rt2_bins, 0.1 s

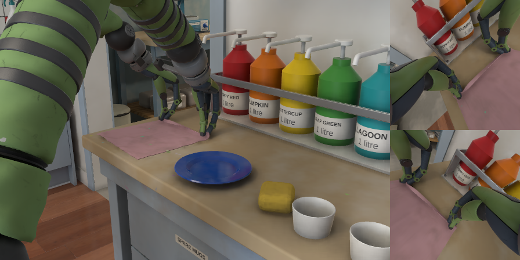R 686 130 881, 0 -1 -100, 96 28 0, 0, tips 14 32 146, 23 41 144, 6 44 144. L 685 303 880, 0 0 -100, -96 28 0, 0, tips 14 -32 146, 23 -44 144, 6 -45 144. Camera 25 -624 1234, 60 72 -33, 77 -64 -1

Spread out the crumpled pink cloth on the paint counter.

0 128 128 128 128 128 128 254 128 128 128 128 129 128 128 128 128 128 128 128 128 128 128 255 128 128 128 128 128 128 128 128 128
